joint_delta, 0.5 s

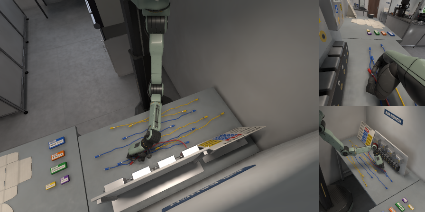R joints 33 26 73 -35 -81 103, 568 -457 914, 37 -19 -91, -61 -79 -8, 5, tips 22 39 129, 24 74 131, 8 52 89, -13 48 79. Torso joints 739. Base. Camera 796 -404 1968, -42 24 -87, 51 86 -1

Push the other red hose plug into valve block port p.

R520536395485545553501t500500500i500500500m500500500r500500500 B500500500
